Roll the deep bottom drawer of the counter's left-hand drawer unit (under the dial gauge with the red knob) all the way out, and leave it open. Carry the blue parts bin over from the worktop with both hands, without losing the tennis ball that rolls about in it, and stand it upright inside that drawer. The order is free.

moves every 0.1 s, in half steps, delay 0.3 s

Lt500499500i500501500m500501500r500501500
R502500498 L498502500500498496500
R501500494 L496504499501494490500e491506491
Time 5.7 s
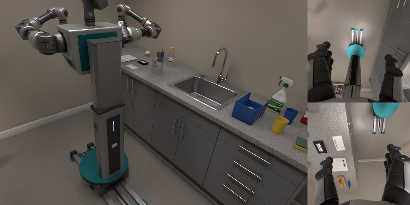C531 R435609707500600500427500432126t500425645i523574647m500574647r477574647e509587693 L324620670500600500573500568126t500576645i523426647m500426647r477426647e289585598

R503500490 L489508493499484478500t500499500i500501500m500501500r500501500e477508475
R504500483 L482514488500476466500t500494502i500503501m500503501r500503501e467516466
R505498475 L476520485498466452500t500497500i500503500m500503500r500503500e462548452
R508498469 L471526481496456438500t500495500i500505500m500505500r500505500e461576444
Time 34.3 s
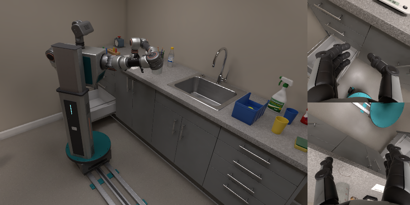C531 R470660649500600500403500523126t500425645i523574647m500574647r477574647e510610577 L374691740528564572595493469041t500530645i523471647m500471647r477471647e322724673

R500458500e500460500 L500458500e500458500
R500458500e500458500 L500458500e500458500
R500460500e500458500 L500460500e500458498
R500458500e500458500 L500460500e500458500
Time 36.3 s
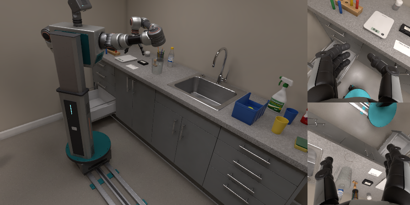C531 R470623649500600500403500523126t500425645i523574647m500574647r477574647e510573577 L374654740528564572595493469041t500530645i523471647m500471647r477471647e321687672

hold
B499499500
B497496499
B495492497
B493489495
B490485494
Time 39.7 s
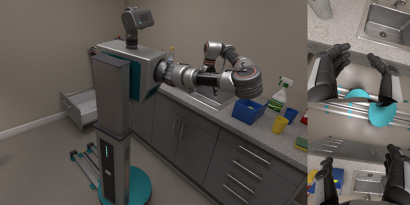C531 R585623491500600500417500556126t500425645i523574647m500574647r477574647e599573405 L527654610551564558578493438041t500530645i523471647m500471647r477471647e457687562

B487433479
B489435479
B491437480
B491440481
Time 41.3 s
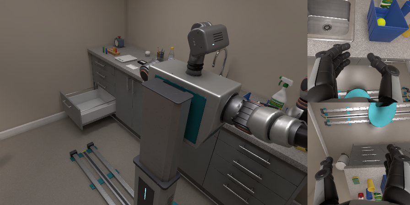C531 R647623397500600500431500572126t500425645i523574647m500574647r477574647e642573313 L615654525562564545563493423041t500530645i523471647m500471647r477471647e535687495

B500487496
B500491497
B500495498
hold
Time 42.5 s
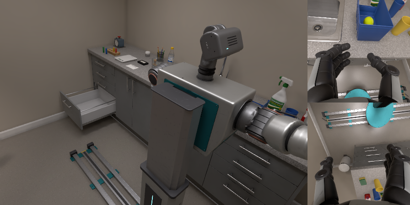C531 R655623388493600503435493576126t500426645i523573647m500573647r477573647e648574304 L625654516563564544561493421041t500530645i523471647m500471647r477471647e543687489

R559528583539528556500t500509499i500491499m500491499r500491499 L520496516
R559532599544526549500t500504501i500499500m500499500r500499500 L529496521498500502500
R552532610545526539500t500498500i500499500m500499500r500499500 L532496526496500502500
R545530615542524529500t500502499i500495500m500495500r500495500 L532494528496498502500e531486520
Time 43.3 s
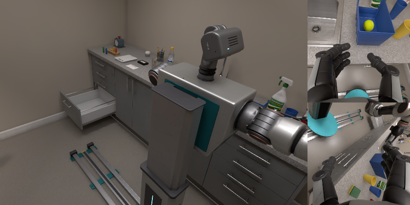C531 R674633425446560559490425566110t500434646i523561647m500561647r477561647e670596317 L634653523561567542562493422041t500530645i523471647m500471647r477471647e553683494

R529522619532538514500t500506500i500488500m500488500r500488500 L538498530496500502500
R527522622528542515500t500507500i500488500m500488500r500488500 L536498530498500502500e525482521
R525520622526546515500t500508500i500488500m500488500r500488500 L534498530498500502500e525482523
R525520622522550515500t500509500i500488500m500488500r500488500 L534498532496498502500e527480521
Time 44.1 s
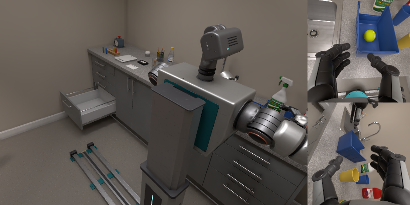C531 R689643478482515597537409521063t500453645i523534647m500534647r477534647e681632341 L650651537557572540563492423041t500530645i523471647m500471647r477471647e566675501

R519510590511570553500t500502499 L538500533498500502500
R516506579509566557500t500509498i500494499m500494499r500494499 L536500532498500502500i500501500m500501500e521474524
R513506571504560562500t500503500i500499500m500499500r500499500 L536500530498500502500e519474524
R513504569498556567500t500505500 L534500530496500502500
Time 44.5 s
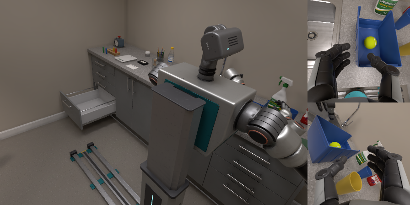C531 R695647502526507596564425488047t500464645i523529647m500529647r477529647e669664368 L659652544555575537563492423041t500530645i523471647m500471647r477471647e573669505

R512504563493552569500t500504500i500499500m500499500r500499500 L534500528
R507504558489546570500t500502500i500502500m500502500r500502500 L534500528498498500500
R504502552485538570500 L527500525498498502500
R501502544481530571500e489440634 L522500517498500502500
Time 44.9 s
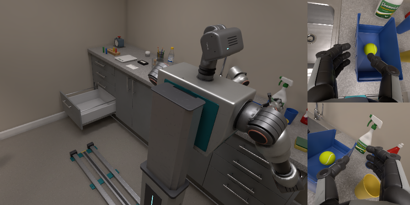C531 R699649517556527578581461456041t500469645i523527647m500527647r477527647e656674402 L667652551553577536564492423041t500530645i523472647m500472647r477471647e577663509

R498500534479522561500e497436605 L515500510
R499498524484516548500e498444579 L509500505
R500498514488510534500 L504500501
R499498506493504521500
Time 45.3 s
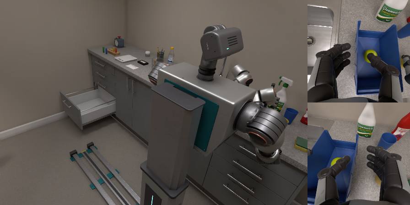C531 R700652527550564558578496438041t500470645i523528647m500528647r477528647e653663430 L673652556551578535564492424041t500530645i523472647m500472647r477471647e581658512

R498498502 L500500500
hold
hold
hold
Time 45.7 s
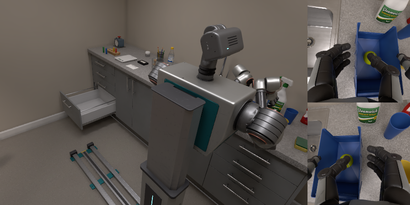C531 R699652530537578550574508433041t500470645i523528647m500528647r477528647e652657438 L674652556551578535564492424041t500530645i523472647m500472647r477471647e581658512

R502504500 L500504500
R502510500 L502510502
R502522500 L502520502
R502530502500502500500 L502530502
R502540502 L502540502500502500500
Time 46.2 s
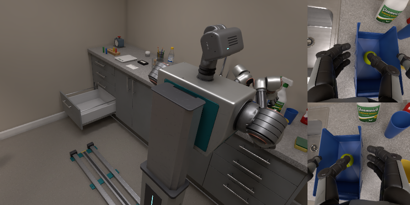C531 R699653530537578550574508433041t500470645i523528647m500528647r477528647e652658437 L674653556552578535564492424041t500530645i523472647m500472647r477471647e581658512

R502546502 L502546502e484516502
R502542500500502500500 L504542501
R502534500 L502534502
R502524500 L502524502
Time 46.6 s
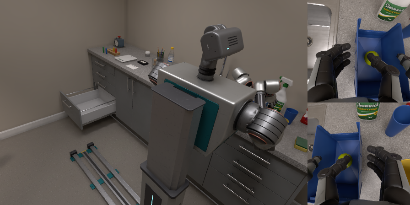C531 R700660530537578550573508432041t500470645i523528647m500528647r477528647e650661435 L674660557552578535564492423041t500530645i523472647m500472647r477471647e578661511

R502514500 L502512500
L500504500
L500502500
Rt500502500i500497500m500497500r500497500 Lt500496500i500503500m500503500r500503500
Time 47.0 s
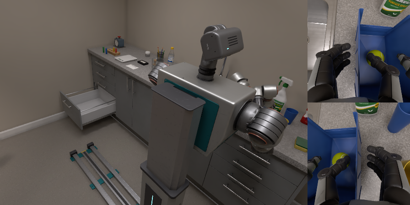C531 R700666530538578550573508432041t500470645i523528647m500528647r477528647e649663434 L675667557552578535564492423041t500530645i523472647m500472647r477471647e576663511

Rt500505500i500495500m500495500r500495500 Lt500494500i500505500m500505500r500505500
Ri500495500m500495500r500495500 Li500505500m500505500r500505500
Rt500505500i500495500m500495500r500495500 Lt500494500i500505500m500505500r500505500
Rt500504500i500495500m500495500r500495500 Lt500494500i500505500m500505500r500505500
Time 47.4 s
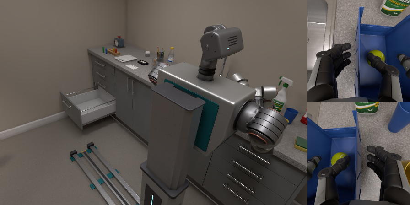C531 R700667530538578550573508432037t500471645i523526647m500526647r477526647e649663434 L675667557552578535564492423036t500528645i523474647m500474647r477474647e576663511

Rt500504500i500495500m500495500r500495500 Lt500494500i500505500m500505500r500505500
Rt500504500i500495500m500495500r500495500 Lt500494500i500505500m500505500r500505500
Rt500504500i500495500m500495500r500495500 Lt500494500i500505500m500505500r500505500
Rt500504500i500495500m500495500r500495500 Lt500494500i500505500m500505500r500505500
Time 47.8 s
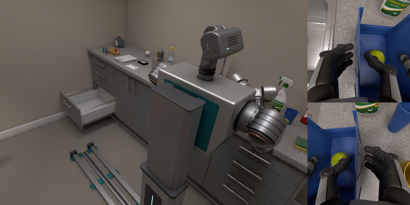C531 R700667530538578550573508432026t500477645i523520647m500520647r477520647e649663434 L675667557552578535564492423024t500521645i523480647m500480647r477479647e576663510

Rt500504500i500495500m500495500r500495500 Lt500494500i500505500m500505500r500506500
Rt500504500i500495500m500495500r500495500 Lt500494500i500505500m500506500r500506500
Rt500504500i500495500m500495500r500495500 Lt500494500i500505500m500506500r500506500
Rt500504500i500495500m500495500r500495500 Lt500494500i500505500m500506500r500506500
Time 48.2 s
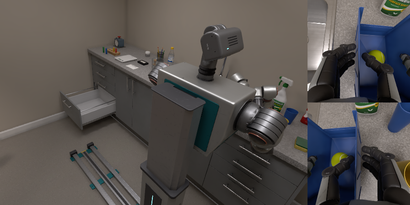C531 R700667530538578550573508432016t500481645i523515647m500515647r477515647e649663434 L675667557552578535564492423012t500515645i523486647m500486647r477485647e576663510

Rt500504500i500495500m500495500r500495500 Lt500494500i500505500m500503500r500506500
Rt500504500i500495500m500495500r500495500 Li500506500m500500499r500506500
Rt500504500i500495500m500495500r500495500 Lt500495498i500503499m500504499r500503499
Rt500504501 Lt500487493i500507497m500509497r500508496
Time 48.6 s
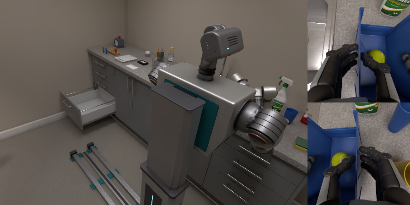C531 R700667530538578550573508432007t500485645i523509647m500509647r477509647e649663434 L675667557552578535564492423001t500509646i523491647m500491647r477491647e576663511

Rt500504500i500499499m500499499 Lt500478487i500511494m500513495r500512493
Rt500504498i500496498m500496498r500497498 Lt500477486i500513494m500514494r500514493
Rt500513493i500491496m500492496r500492496 Lt500476486i500513494m500514494
Rt500520488i500487494m500487494r500488494 Lt500477486i500513494r500514494
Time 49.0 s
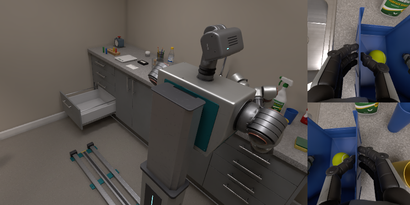C531 R700667530538578550573508432001t500488646i523507647m500506647r477506647e649663434 L675667557552578535564492423000t500508645i523492647m500492647r477492647e576663511

Rt500522488i500486494m500487494r500487494
Rm500487494
hold
hold
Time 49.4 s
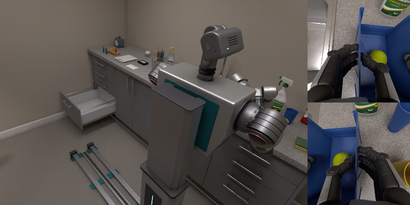C531 R700667530538578549573508432000t500490644i523505647m500505646r477505646e649663434 L675667557552578535564492423000t500507645i523492647m500492647r477492647e576663510

R498494500 L500494500
R498488500 L500488500
R500476500e511488507 L500476498
R498464498e513484508 L498464496
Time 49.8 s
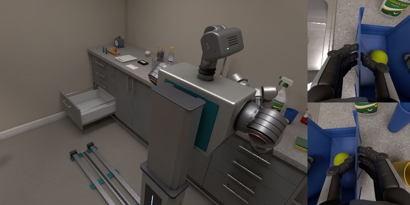C531 R700667530538578549573508432000t500490644i523505647m500505646r477504646e649663434 L675667557552578535564492423000t500507645i523492647m500492647r477492647e576663511

R493454495e509484511 L493454493
R484452486e503490510 L486452486
R468462472e496506499 L470462471500502500500
R452476458e486522488 L452476458
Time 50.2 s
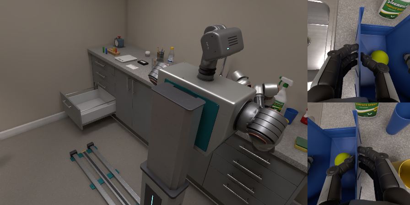C531 R700660530538578549573508432000t500490644i523505647m500505646r477505646e651661435 L674660557552578535564492423000t500507645i523492647m500492647r477492647e578661511

R441488447e477532479 L443486447
R436492443498502502500e473534475 L438492443
R436498443e473534475 L438498443498502502500
R439498445 L441500445
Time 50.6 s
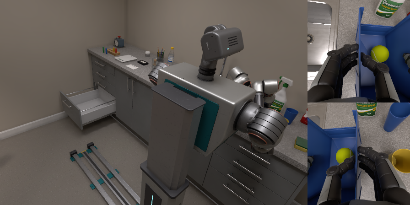C531 R691654521538578550573508432000t500490644i523505647m500505646r477504646e648665433 L665654549552578535563492423000t500507645i523492647m500492647r477492647e576665508

R445498450 L447498450
R452498458 L454498457e479520480
R462500467500500500500 L464500466
R471500475 L470500473
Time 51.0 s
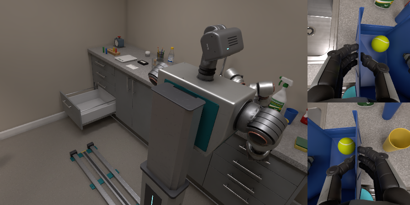C531 R678653510538578549572508431000t500490644i523505647m500505646r477504646e642672428 L653653537552578534563492422000t500507645i523492647m500492647r477492647e570672501

R480500482 L480500482
R487500490 L488500487
R493500495
hold
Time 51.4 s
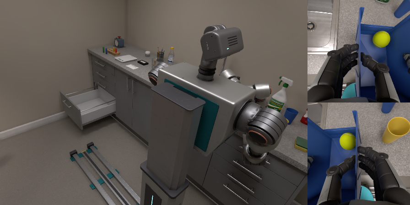C531 R671653504539578549572508431000t500490644i523505647m500505646r477504646e638675425 L646653531552578534563492422000t500507645i523492647m500492647r477492647e567675498

hold
hold
B500501502
B500506510
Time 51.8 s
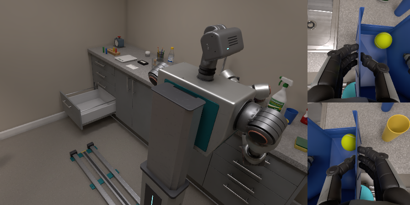C531 R671653503538578549572508431000t500490644i523505647m500505646r477504646e638675425 L646653530552579534563492423000t500507645i523492647m500492647r477492647e567675497

B500514521
B500522532
B500529542
B501535552
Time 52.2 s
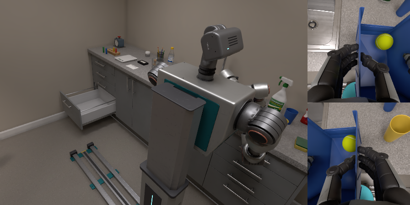C531 R667653508537578550574509433000t500490644i523505647m500505646r477504646e636675430 L641653535550579536565493424000t500507645i523492647m500492647r477492647e563675500

B504541560
B506546566
B508550571
B512552576
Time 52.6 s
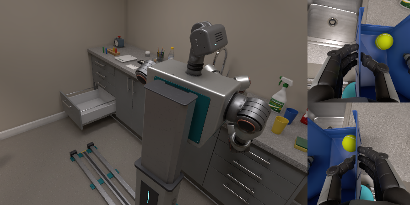C531 R642653537529578555583508445000t500490644i523505647m500505646r477504646e623675454 L612653559545579543576492435000t500507645i523492647m500492647r477492647e540675512

B516553578
B519553578
B521551577
B523547575
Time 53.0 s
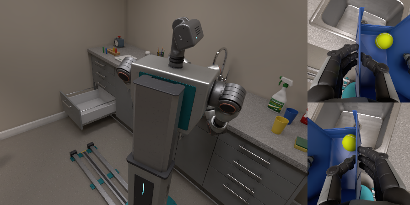C531 R599653575516578560593508465000t500490644i523505647m500505646r477504646e601675491 L565653590534579551588492454000t500507645i523492647m500492647r477492647e507675529

B525542571
B525538565
B523532557
B521526549
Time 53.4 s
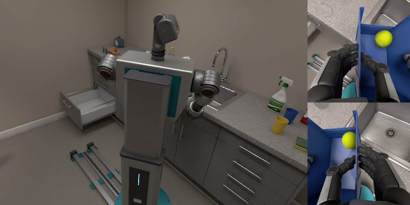C531 R553653607502579562599508487000t500490644i523505647m500505646r477504646e573675525 L516653614522579558597492475000t500507645i523492647m500492647r477492647e473675541

B517520540
B513514530
Rt500521488i500486493m500488495 B509509519
B504504508
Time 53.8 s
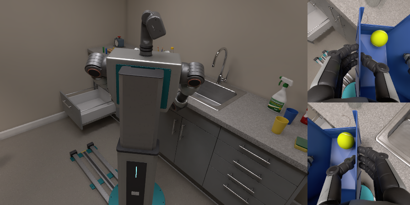C531 R520654625492579561600508502000t500490644i523505647m500505646r477504646e553675546 L483654626513579560599492490000t500507645i523492647m500492647r477492647e452675546

Lt500477487i500514493r500514493 B503502502
B505505501
B510510502
B516514504
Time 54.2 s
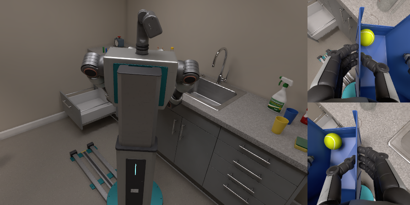C531 R513653628490578561600508506000t500490644i523505647m500505647r477504646e548675551 L476653628510579561599492494000t500507645i523492647m500492647r477492647e447675547

L495502505 B520518506
B524522506
B528526507
B531529508
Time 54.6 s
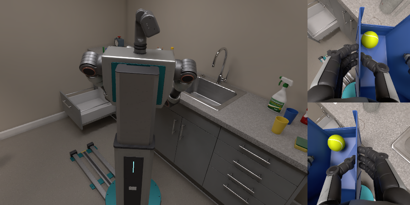C531 R506653634489578561599508507000t500490644i523505647m500505647r477504646e542675557 L468653634509579561600492495000t500507645i523492647m500492647r477492647e441675553

B535531509
B539534510
B543537510
B546539511
